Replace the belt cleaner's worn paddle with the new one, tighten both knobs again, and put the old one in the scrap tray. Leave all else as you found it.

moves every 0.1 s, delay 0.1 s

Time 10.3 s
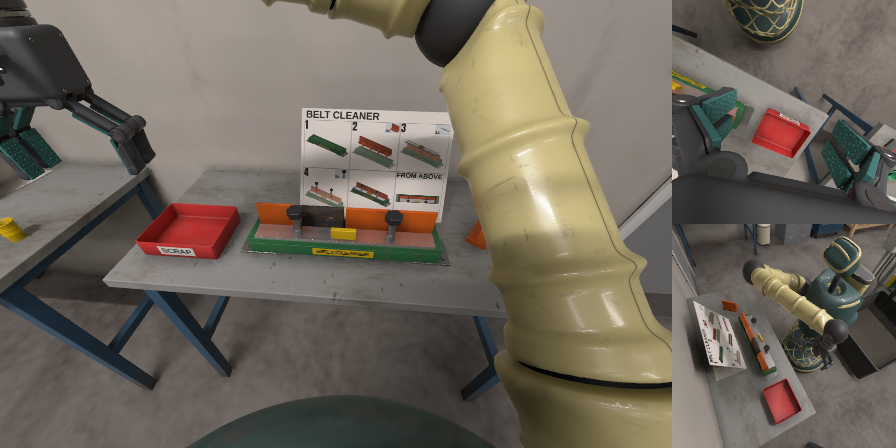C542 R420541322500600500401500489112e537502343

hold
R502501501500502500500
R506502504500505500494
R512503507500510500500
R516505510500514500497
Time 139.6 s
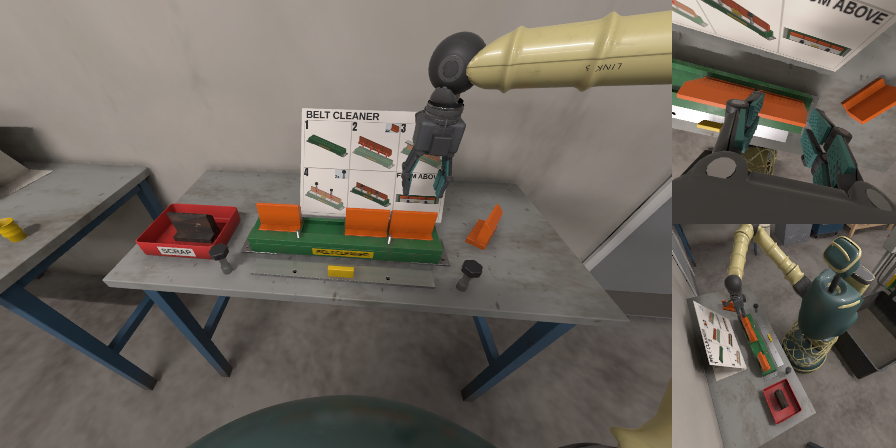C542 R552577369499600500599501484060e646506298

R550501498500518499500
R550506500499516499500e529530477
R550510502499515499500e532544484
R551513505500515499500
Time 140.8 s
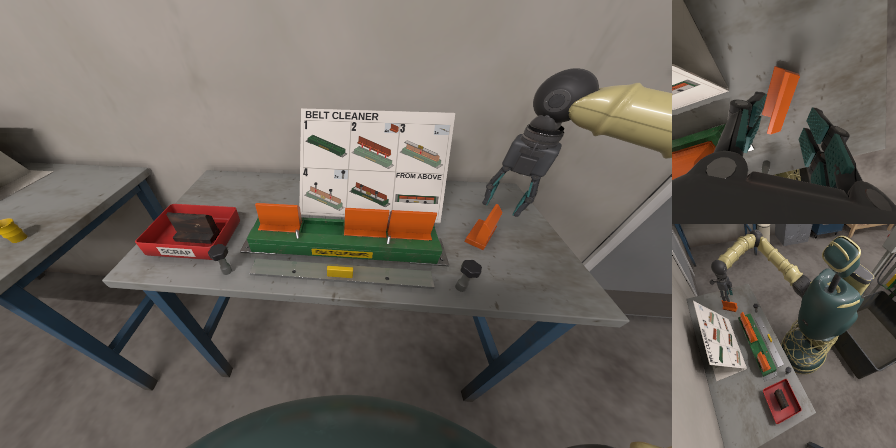C542 R602590371499600500577501436056e675544276

R498507501
R500504501
hold
hold
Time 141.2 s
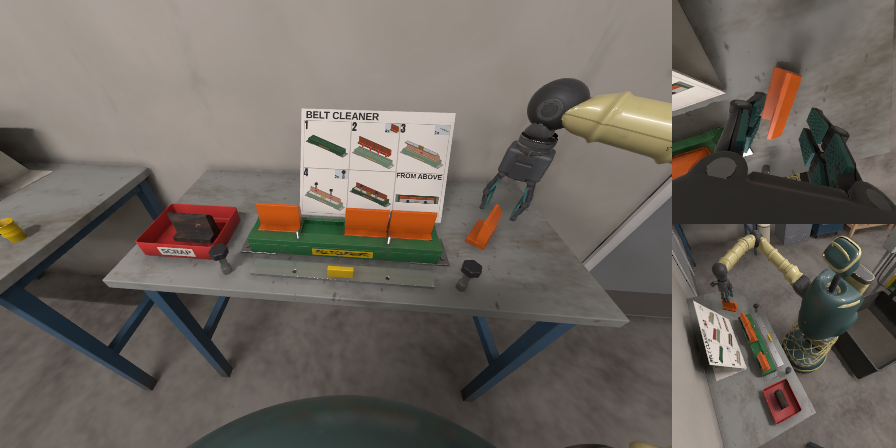C542 R602593372500600500577500436056e675544277

hold
hold
hold
R500503500500500500503
R500508500500501500495
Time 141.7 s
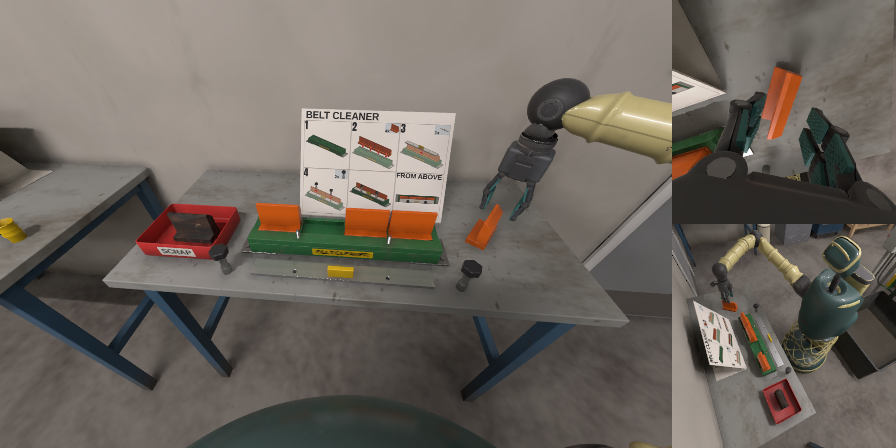C542 R602593372500600500577500436056e675544277

R501515500
R502519501
R501519501
R499519501
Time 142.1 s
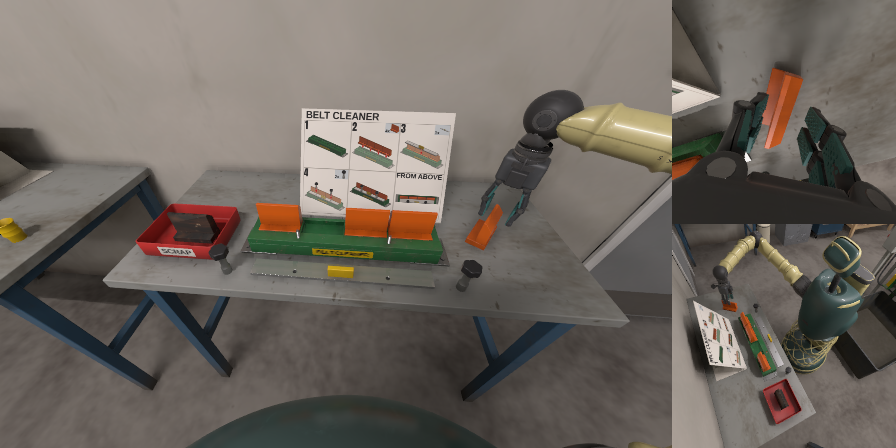C542 R603599372500600500576500435051e676547277

R497519500
R497518499
R499514499
R499511499
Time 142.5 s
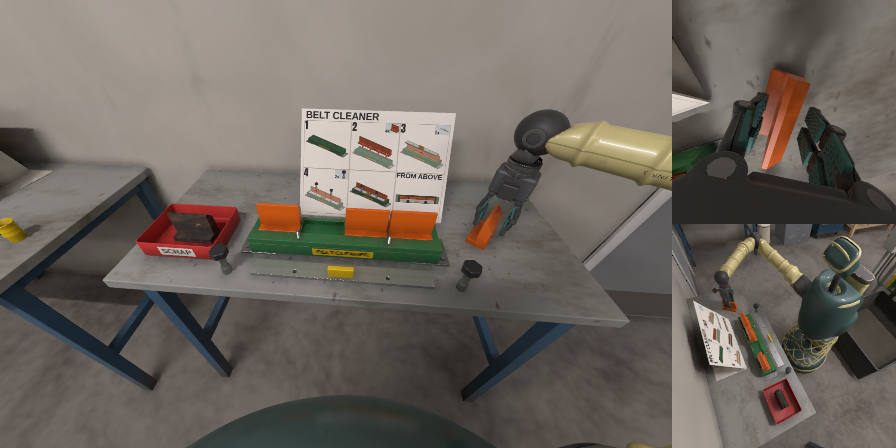C542 R602608372500600500576500435051e676549278

hold
R499501499
hold
R500500500500500500483
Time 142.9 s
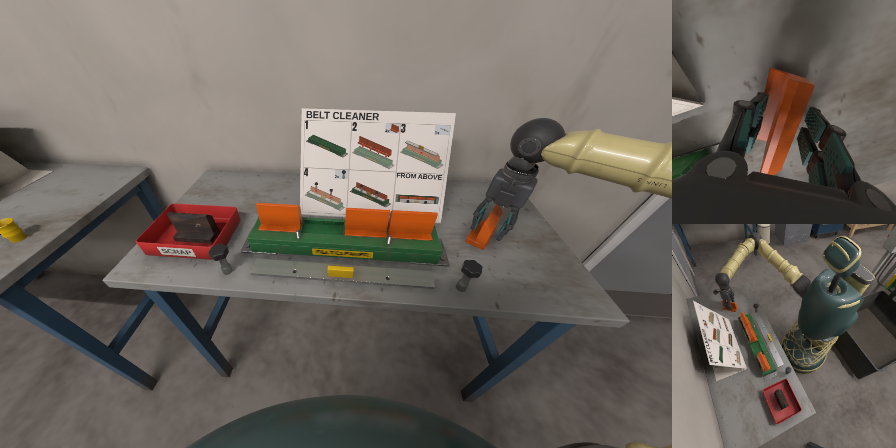C542 R602610372500600500576500435051e676549278

hold
hold
R499499499
R499499499500500500466
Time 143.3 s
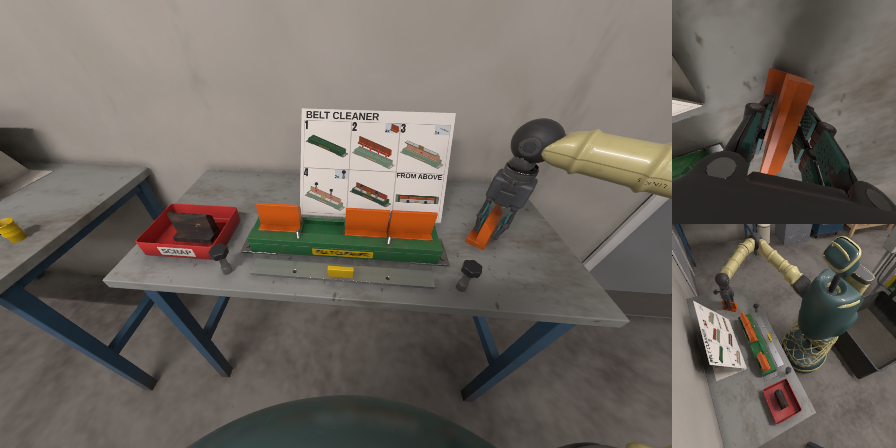C542 R602611372500600500576500435034e676549278

hold
hold
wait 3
R500497500
R500494500
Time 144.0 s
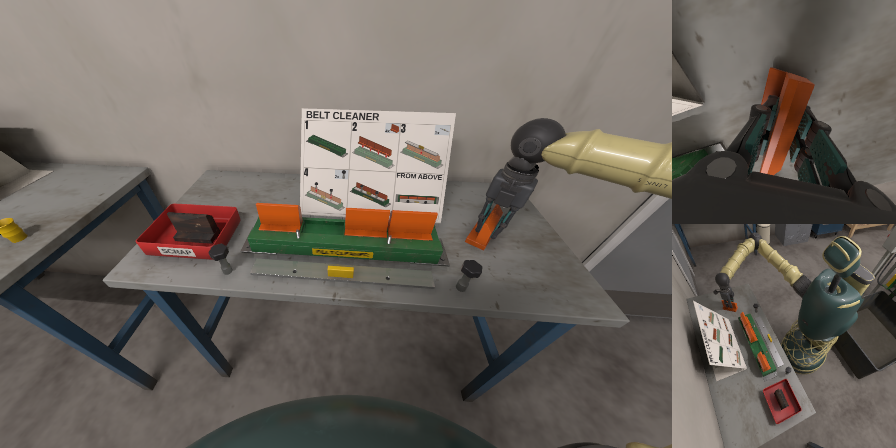C542 R602610372500600500576500435025e676549277

R500489501
R499484501
R498477500500498500500e499497500
R497472499500495500500
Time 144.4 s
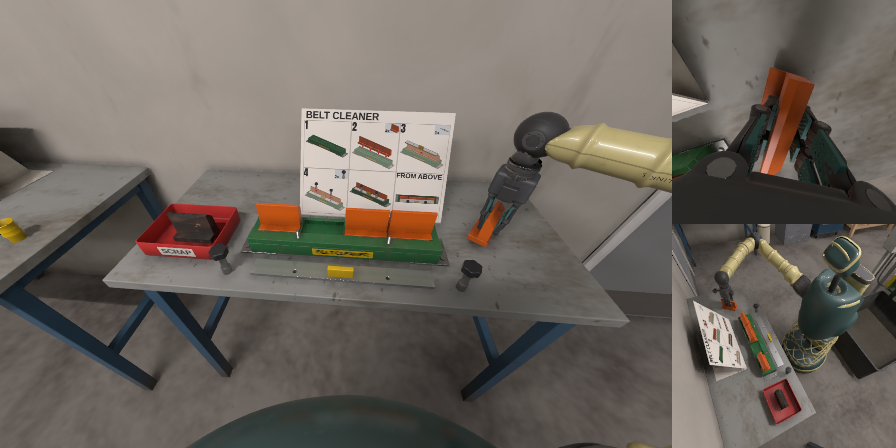C542 R602607372500600500576500435025e676548277

R494468497500491500500
R491464497500488500500
R490461495500487500500
R491460495500486500500
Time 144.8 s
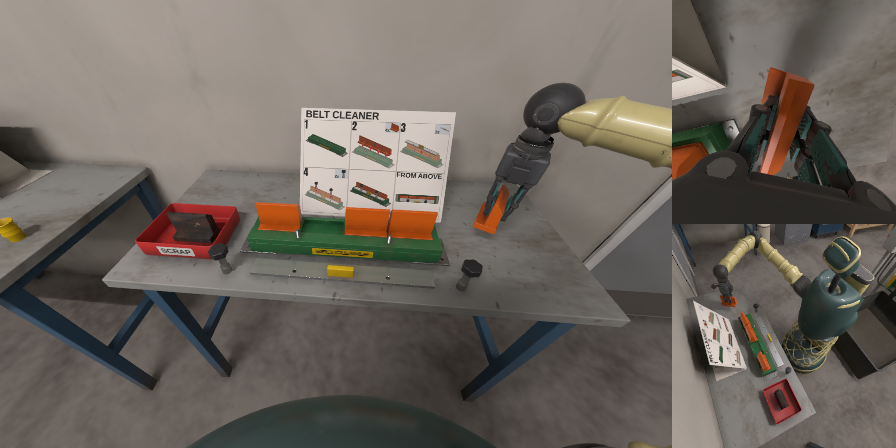C542 R600593371499600500584501445025e675544277

R490462495500485500500
R487466496500485500500
R481475498500484499500
R475485498500483499500
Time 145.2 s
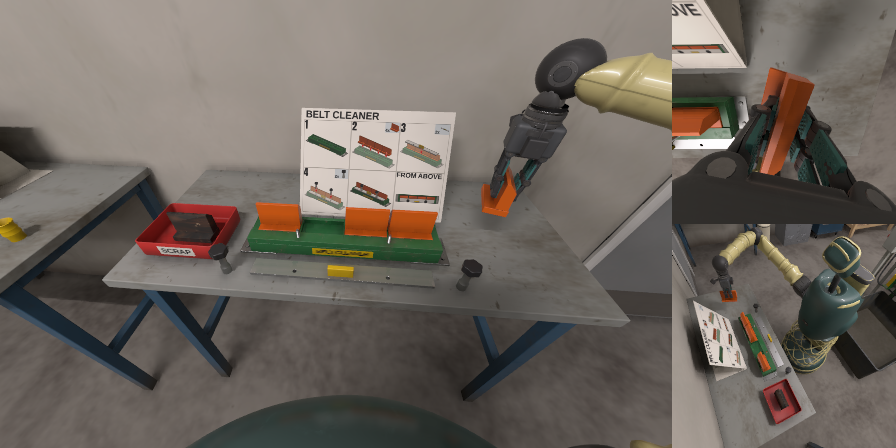C542 R596577369499600500593501465025e672537278

R470493499500483500500
R468496501500482501500
R467499501500481501500
R467501501500481500500
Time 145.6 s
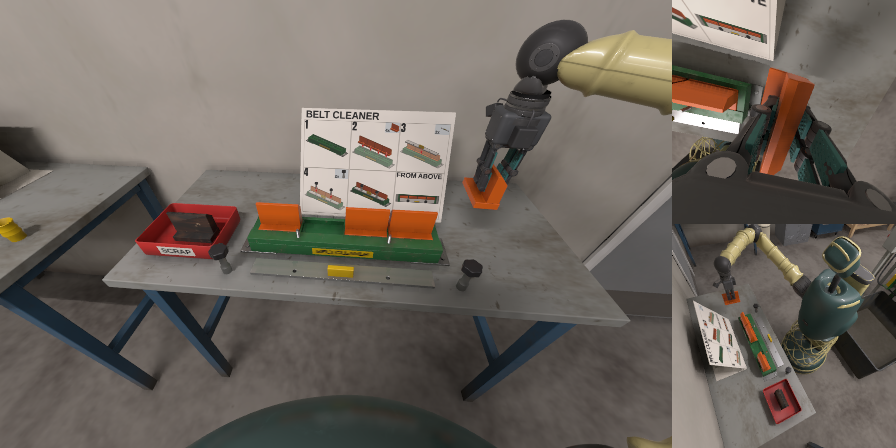C542 R584573369500600500600500490025e667528284

R468502500500482500500
R467501500500482501500e487490518
R467499500500482501500
R468499500500481501500
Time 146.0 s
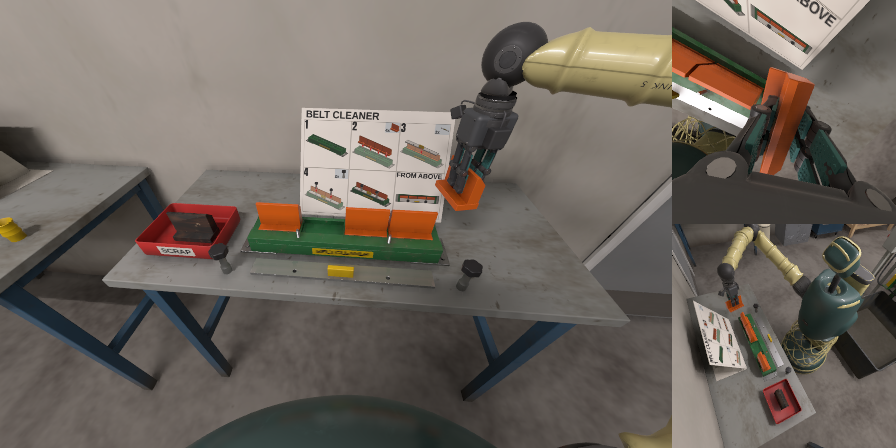C542 R570574369500600500598500518025e661522291

R469499500500481500500
R469499500500482500500
R468499500500482501500
R467497499500482501500
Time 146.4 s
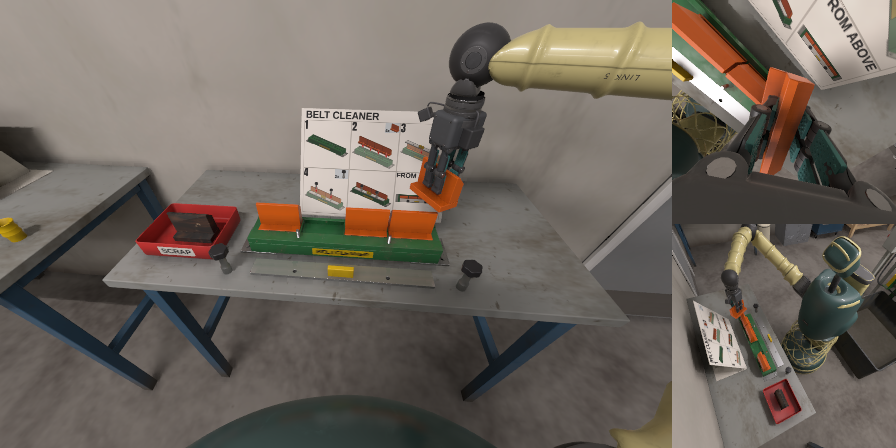C542 R554574370500600499588500548025e651515301

R467497499500482500500
R467497500500482500500
R468497500500482501500
R469498499500481501500
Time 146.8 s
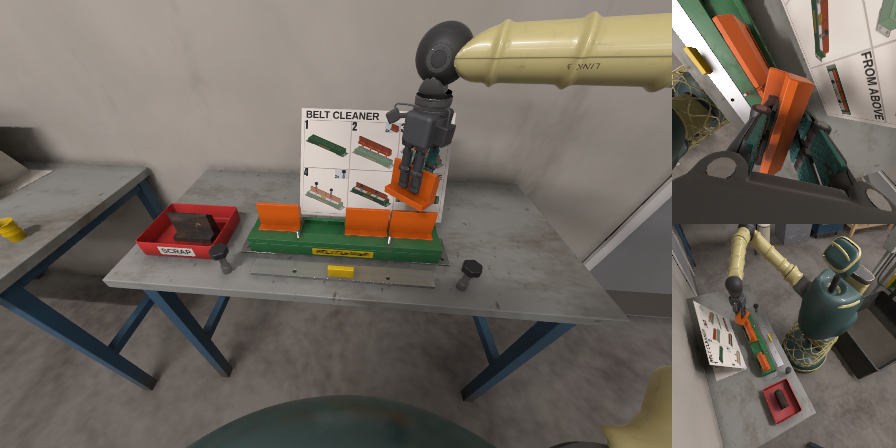C542 R542573369501600499574500568025e644511307

R469499499500481501500
R469500500500482500500e481498519
R468499500500482500500
R467500499500482501500
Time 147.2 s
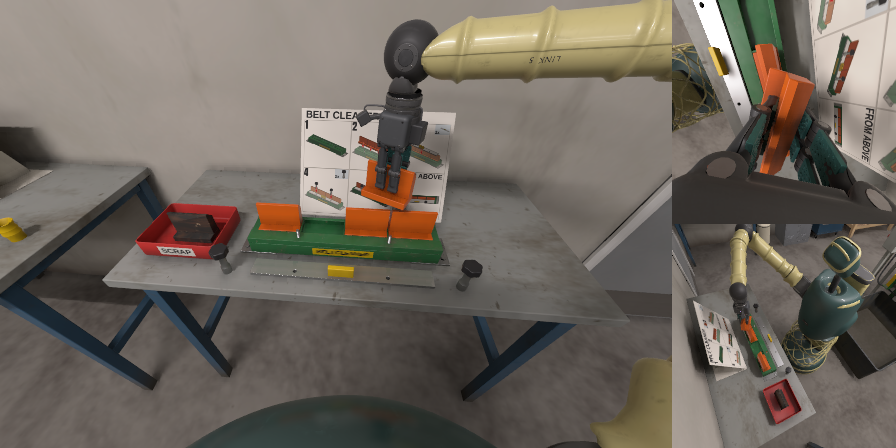C542 R528573369500600500552500585025e635509315

R467500499500482501500
R468500499500482500500
R467500499500484500500
R464500499500487501500
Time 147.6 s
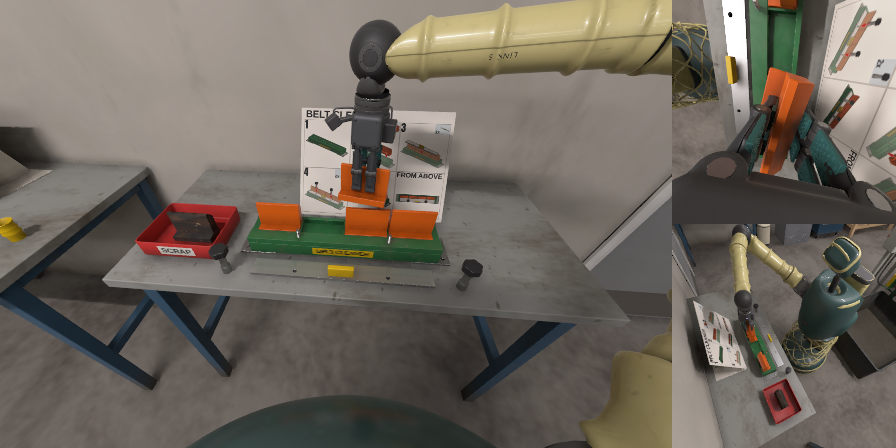C542 R512573369501600499524501597025e622506325

R463501502501490501500
R464502504501493500500
R469504503500496500500
R476505502500497500500
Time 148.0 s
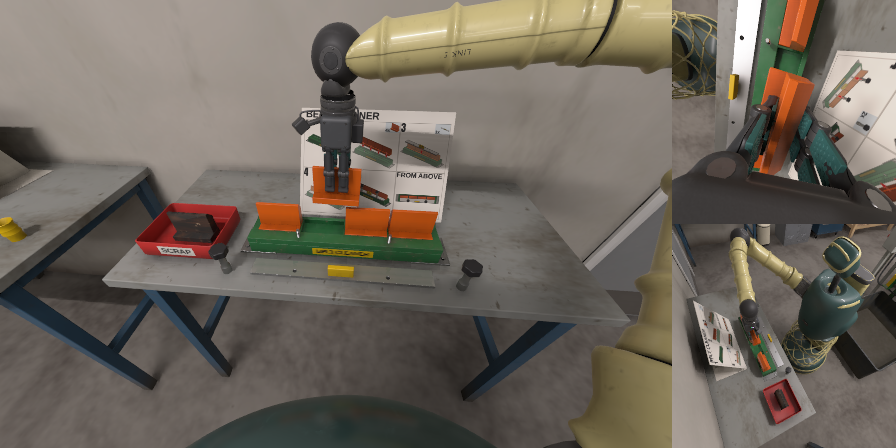C542 R497574369501600500510500599025e609504332

R487508501
R495509500
R500507499500500501500
R501504499
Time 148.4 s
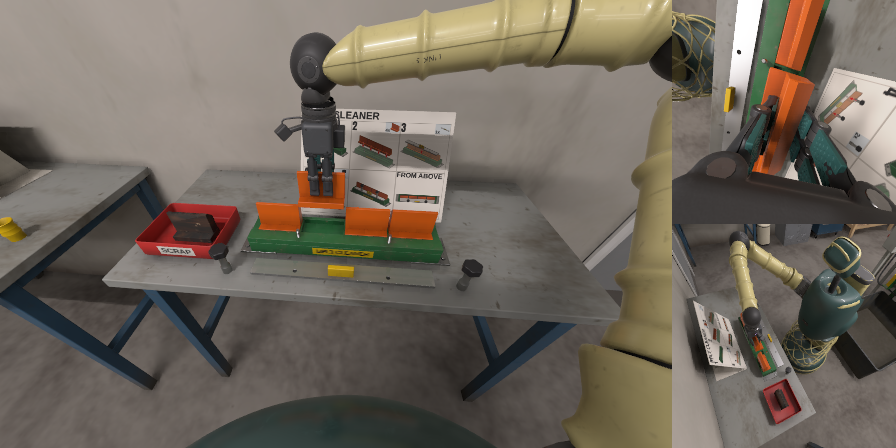C542 R492578370501600500508500600025e606505334

hold
hold
hold
R500501499
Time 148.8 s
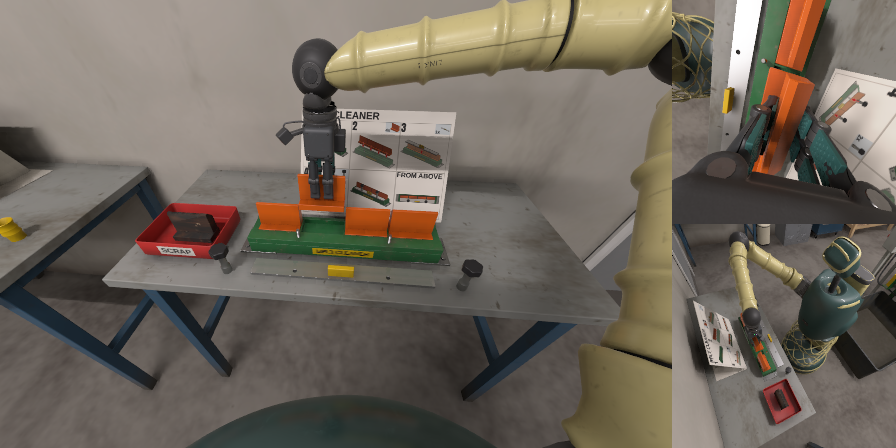C542 R492579370500600500508500600025e606505334

R499503499
R499507500
R499510501
R499512501
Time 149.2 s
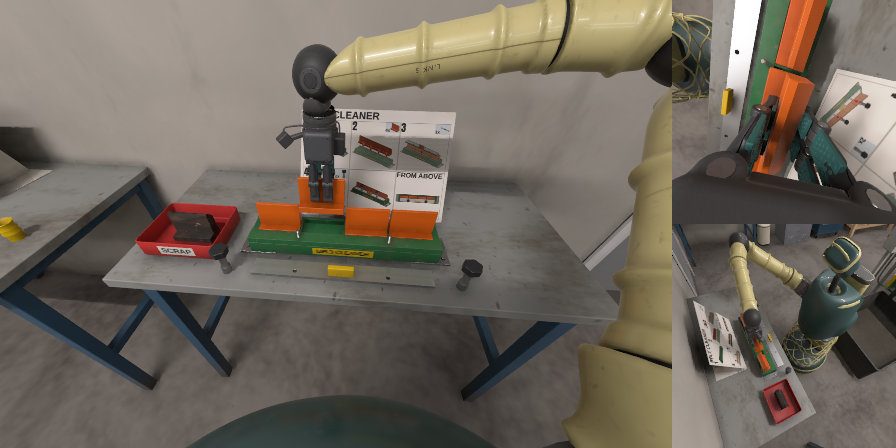C542 R492581370500600500508500600025e606506335

R499513500
R499514499
R499514499
R500513499
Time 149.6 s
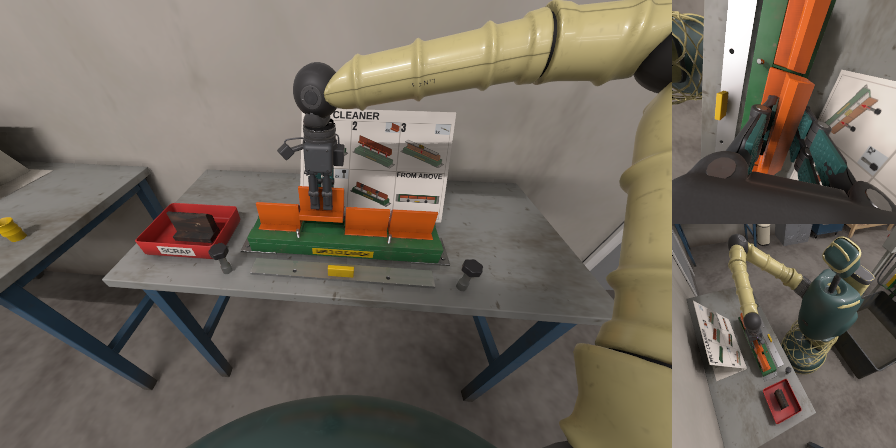C542 R491589370500600500508500600025e605508337

R501512500
R501510500
R500507500
R500503500
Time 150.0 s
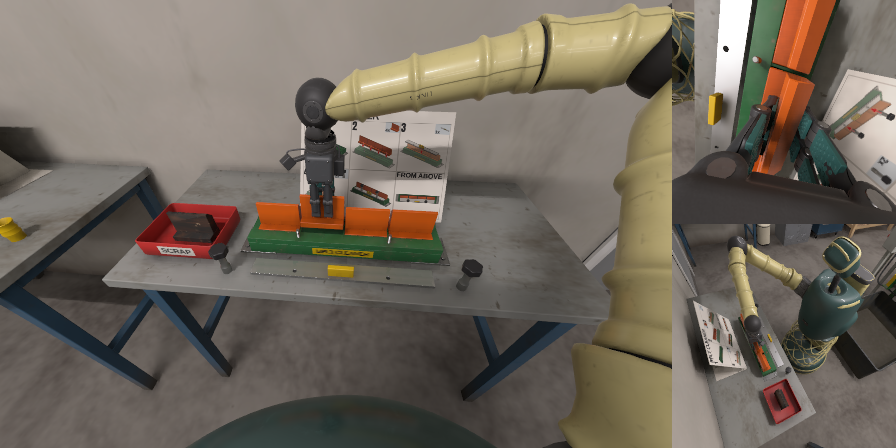C542 R492593370500600500508500600025e605510338

hold
hold
R499499500
R499501500
R500503500
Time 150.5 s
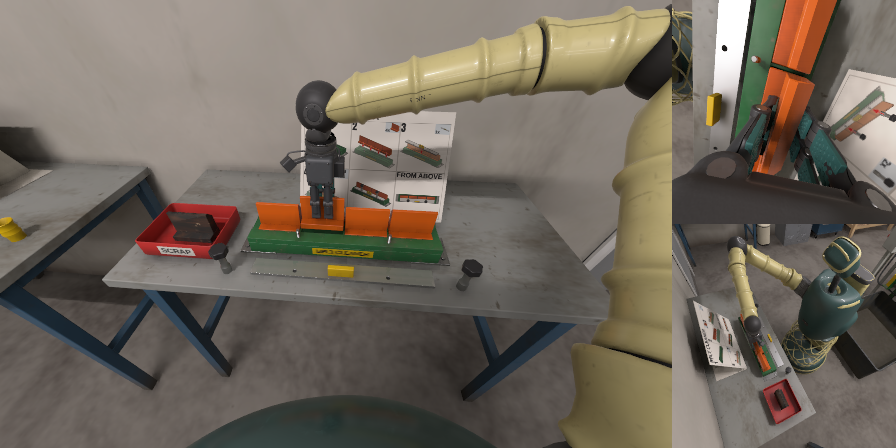C542 R492594370500600500508500600025e605510338

R500505499
R500506499
R499506499
R499506499
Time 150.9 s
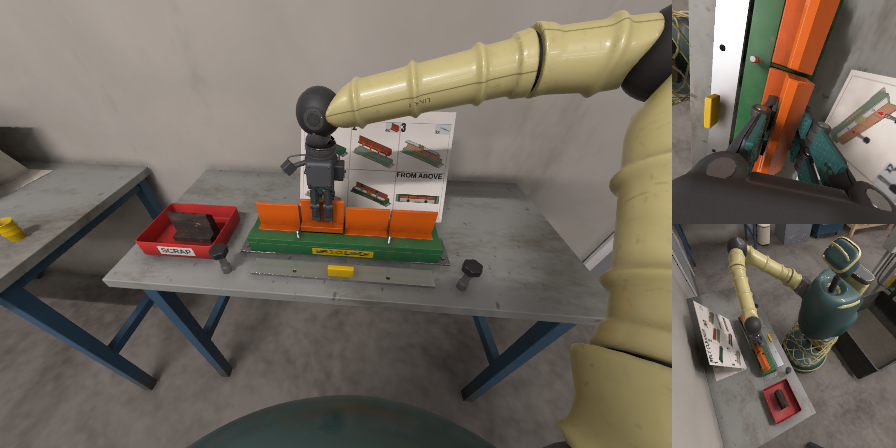C542 R492596370500600500508500600025e605511339

R500506500
R500506500
R500505499
R500504500
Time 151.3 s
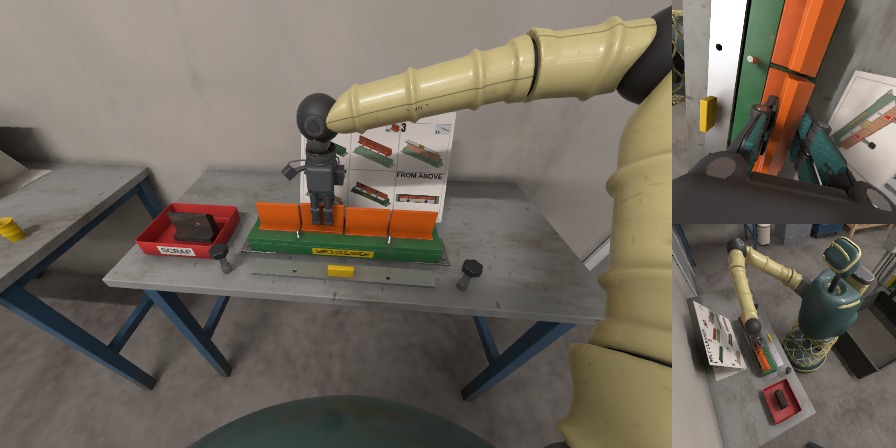C542 R491599370500600500508500600025e605512340

R500502500
R500502500
hold
hold
R500502501500500500515
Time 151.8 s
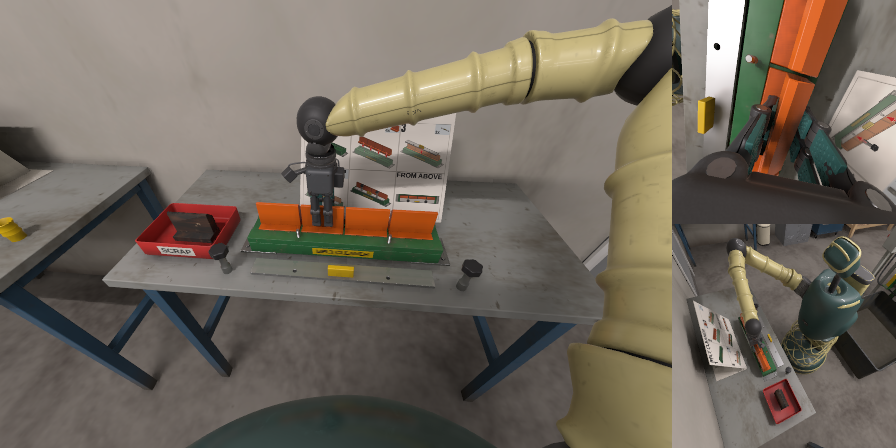C542 R491600370500600500508500600025e604512340

R500502501500500500525
hold
R500499500
hold
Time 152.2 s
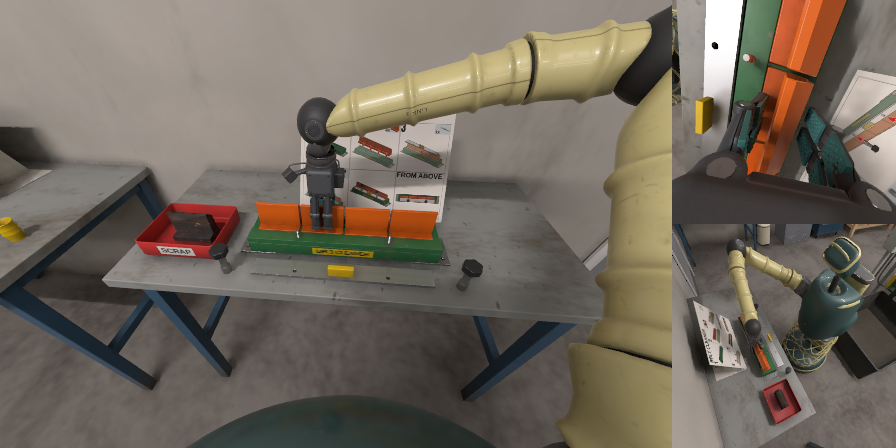C542 R492601370500600500508500600050e604512340

hold
hold
R500496499
R500492498
R500485499
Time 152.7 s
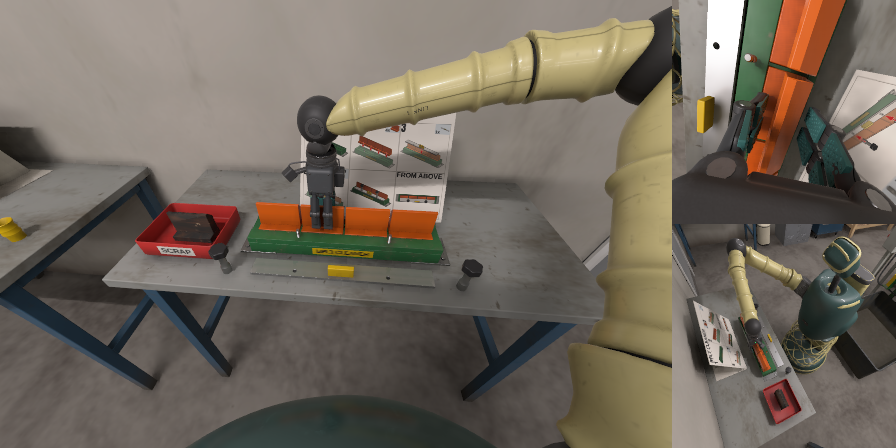C542 R492599370500600500508500600050e605512339

R499479500e502496497
R500475500
R501473501
R501473500
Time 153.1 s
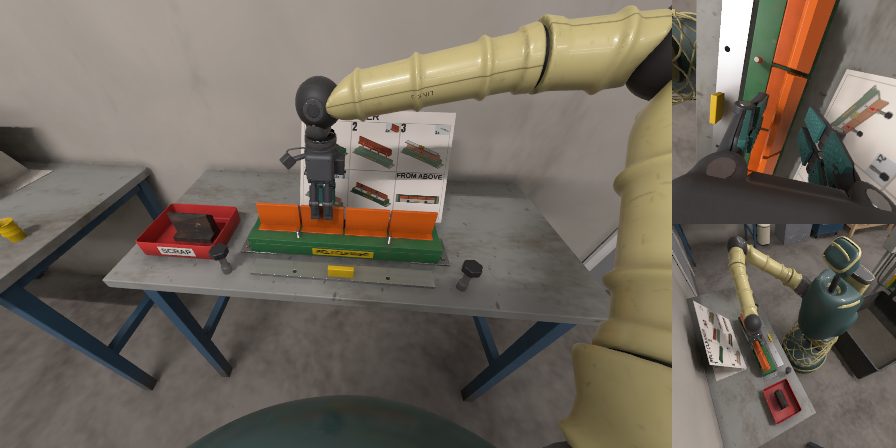C542 R492589370500600500508500600050e606509337

R500476498500500500497
R502483492
R506489483500500500495
R509497474
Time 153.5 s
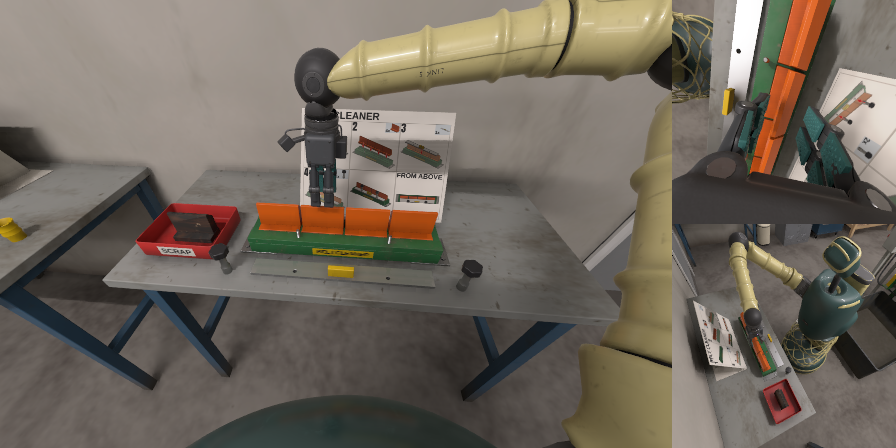C542 R493581367500600500508500600044e607506335

R511502469500500499496
R512505467
R511507467499500500496
R511509469
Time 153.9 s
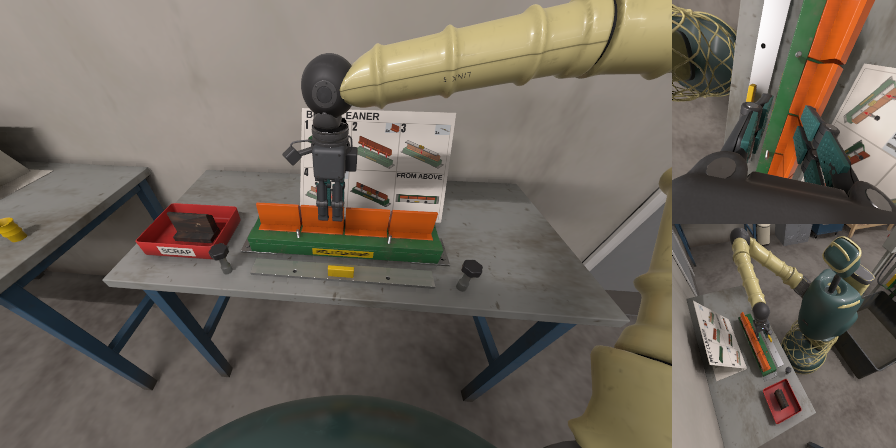C542 R498583352500600500508500600036e615504329

R510512473
R507519477
R504524481499500500497
R503527485
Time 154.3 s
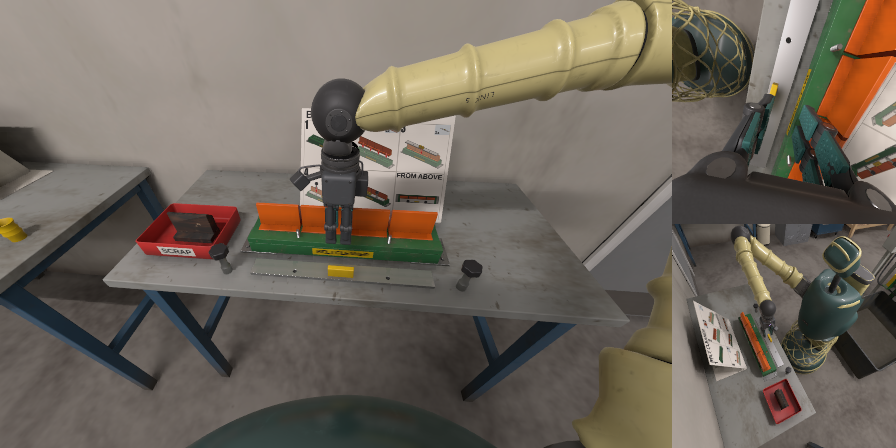C542 R502589343500600500508500600033e618505327

R503527487500500500500
R502526491
R500523495
R499520498
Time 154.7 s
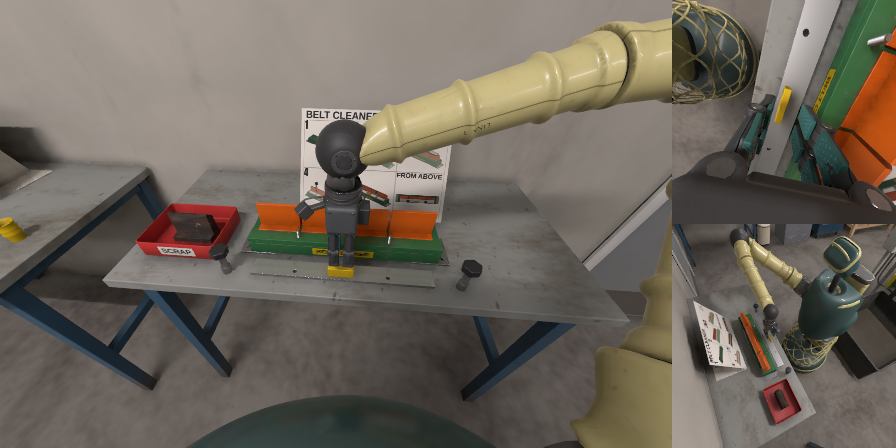C542 R503601338500600500508500600033e618508329

R499519498e497510509
R500517498
R500515499
R499513499
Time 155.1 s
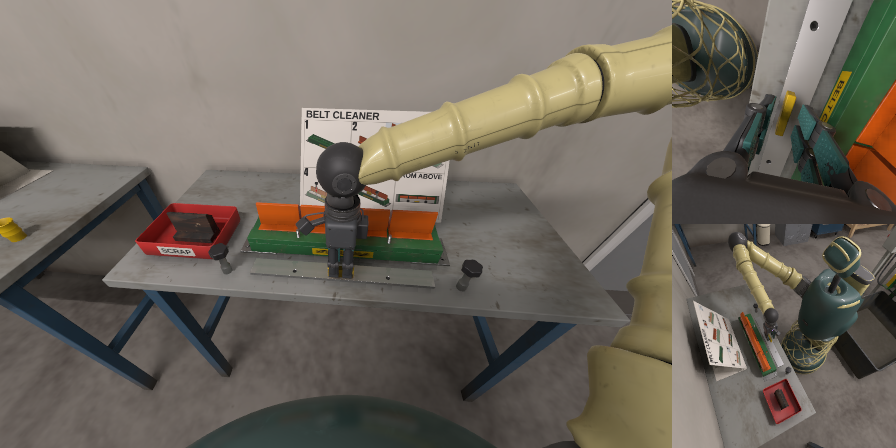C542 R503609338500600500508500600033e616511332

R499512499
R500509500
R500506500
hold
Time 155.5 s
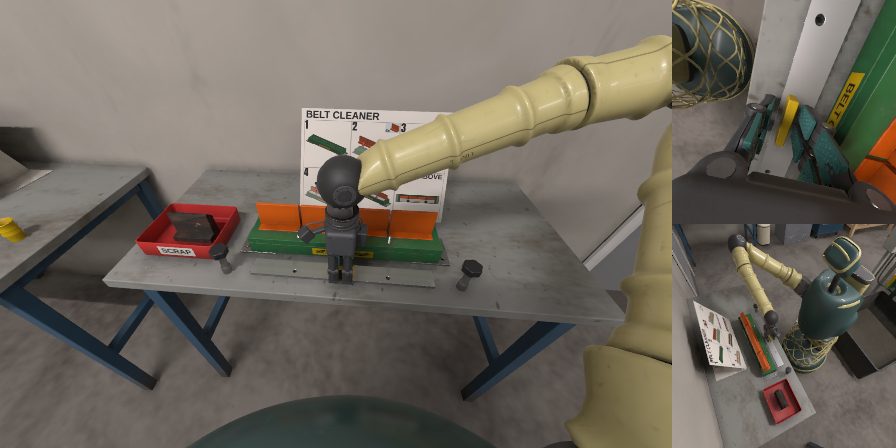C542 R502613337500600500508500600033e615513334

hold
R500500500
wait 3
R499500500500500500486
R499501501500500500467
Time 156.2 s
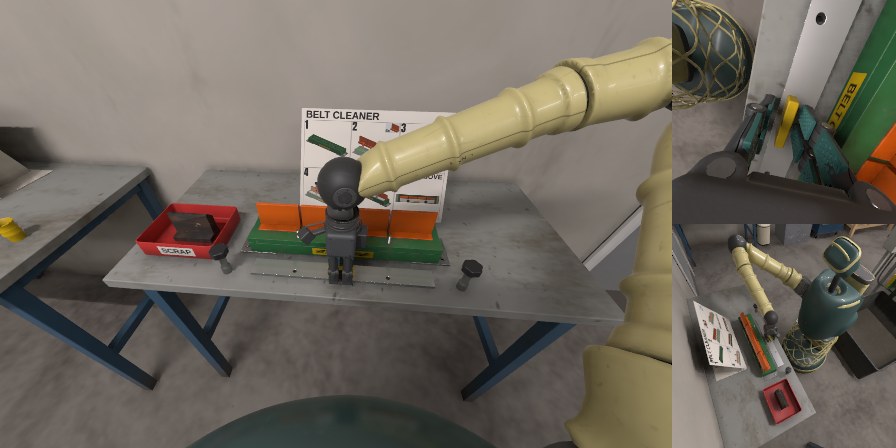C542 R503614337500600500508500600033e615513335

hold
R500500501
hold
hold
hold
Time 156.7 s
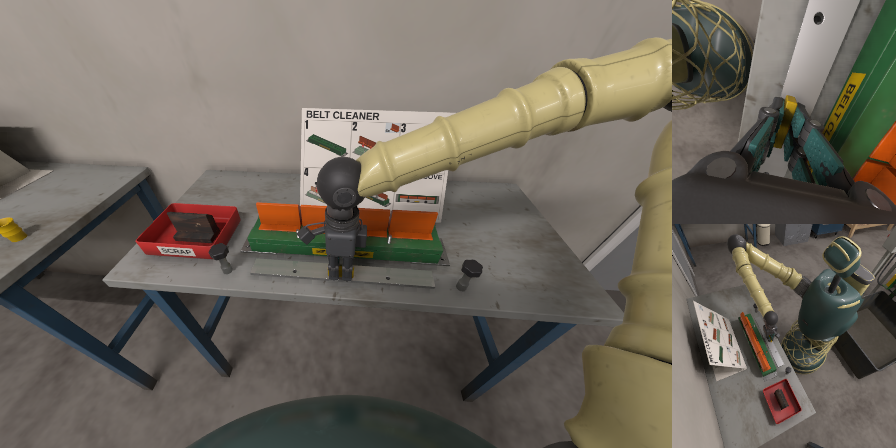C542 R502614338500600500508500600012e615513335

R500499500
R500496500
R500492500
R500487500
R500482500
R501477500
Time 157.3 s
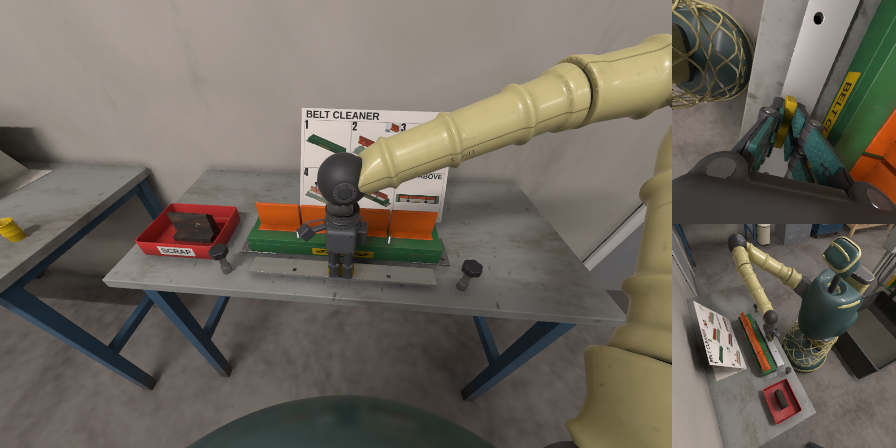C542 R503611338500600500508500600012e616512334

R501475501
R499476501
R498476501
R498476501
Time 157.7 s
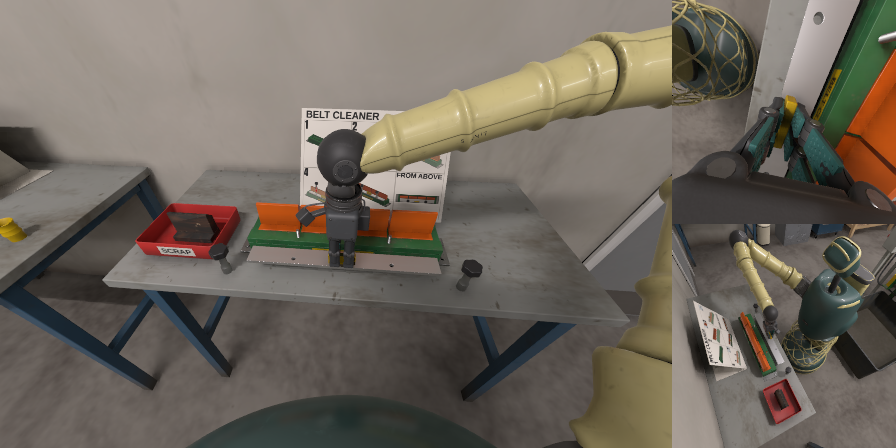C542 R503602338500600500508500600012e618509330

R498479503
R499485506
R501492513
R503496519
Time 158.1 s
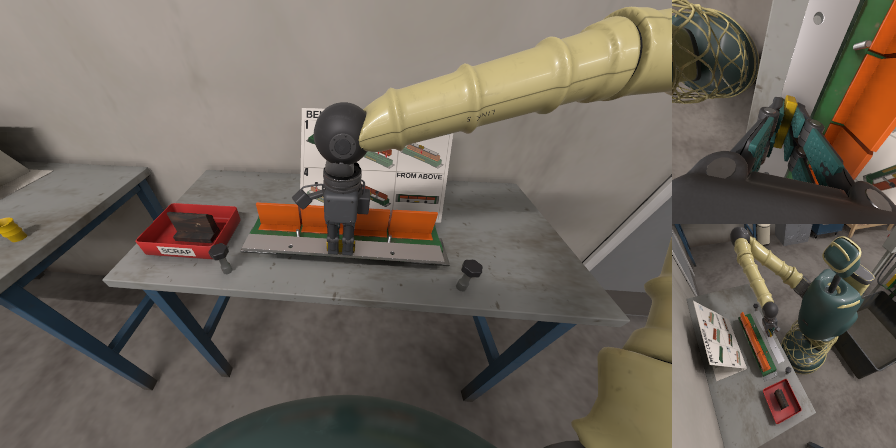C542 R502593340500600500508500600012e619506327

R503498521
R502498521
R501499519
R501499516
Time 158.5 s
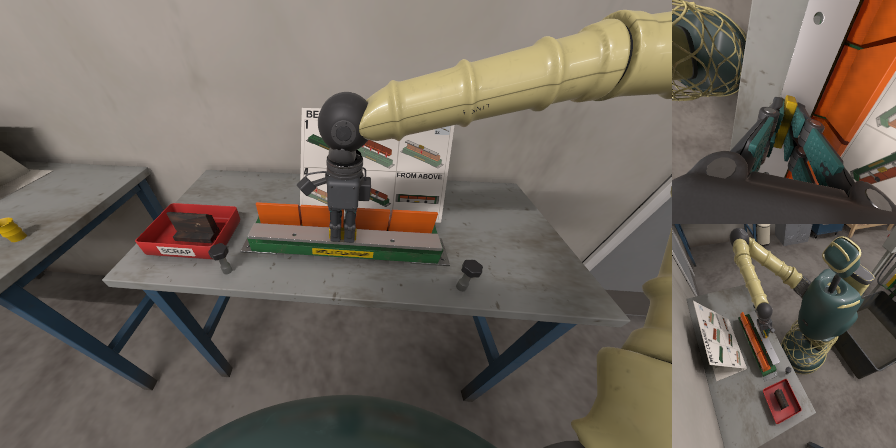C542 R503593348500600499508501600012e619508328

R501499512
R500499509
R500499506
R499499504
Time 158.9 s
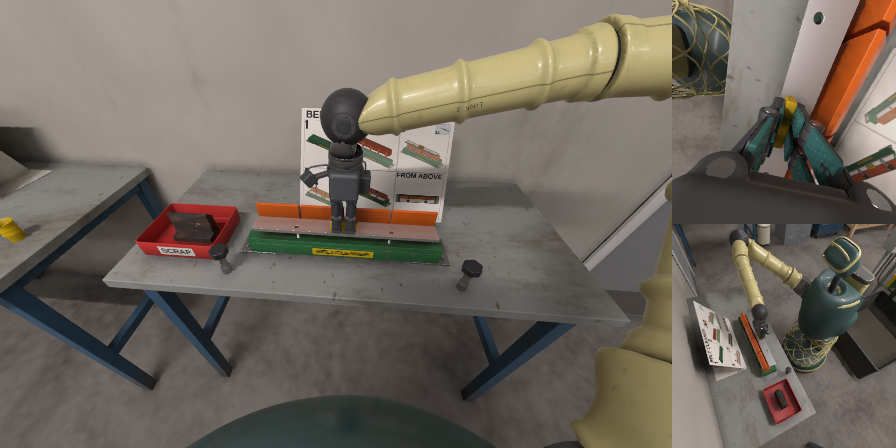C542 R504593354500600500508500600012e619509329

hold
hold
R500498499
hold
hold
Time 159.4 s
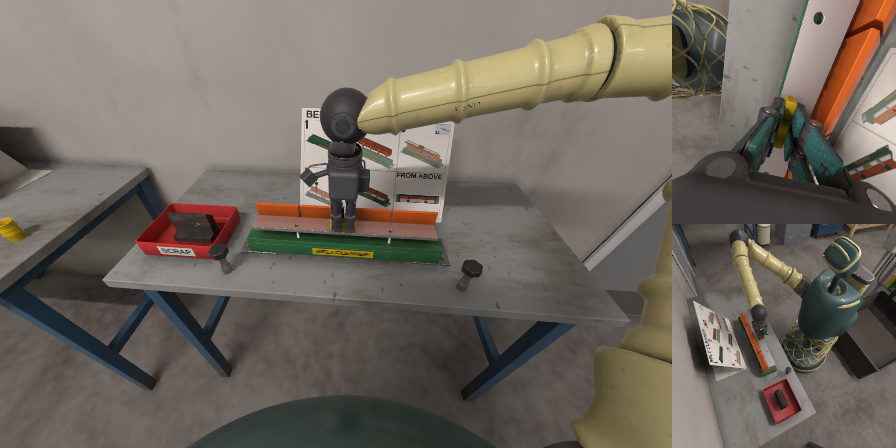C542 R504593355500600500508500600012e619509330

hold
R500499499
R499500499
R499501499e500504503
R499502499
R500502499
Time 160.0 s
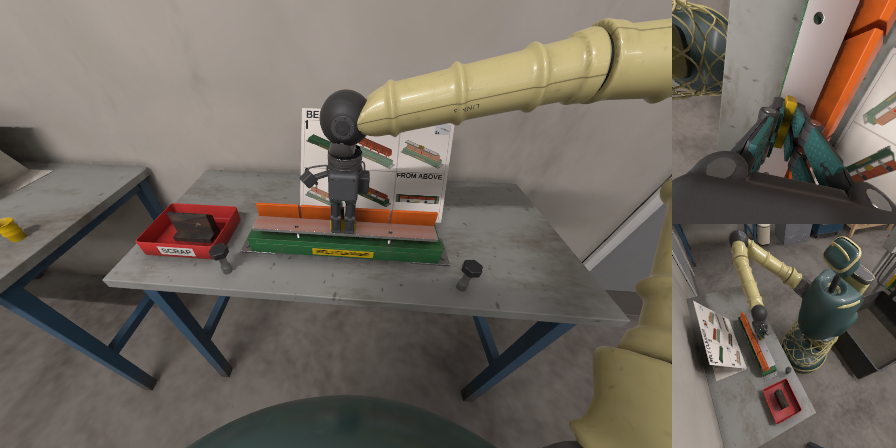C542 R504594355500600500508500600012e619510330

R500502499
R500502500
R499503500
R499502500
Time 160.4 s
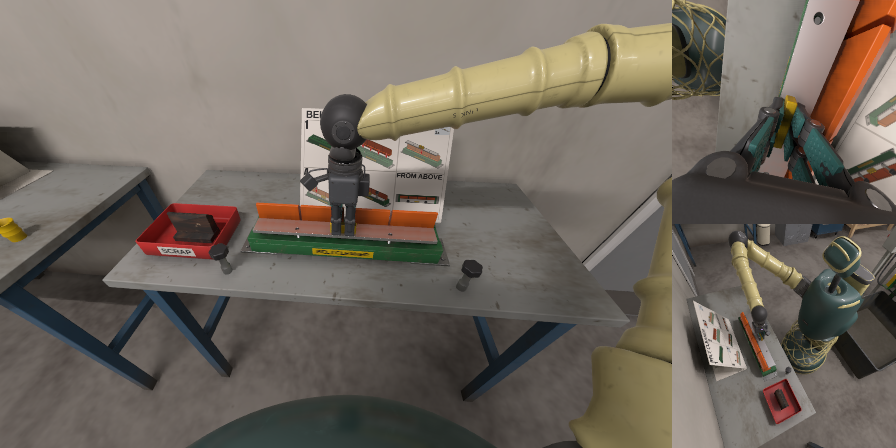C542 R504596355500600500508500600012e619511331

R499502500
R500501499
R500501499
hold
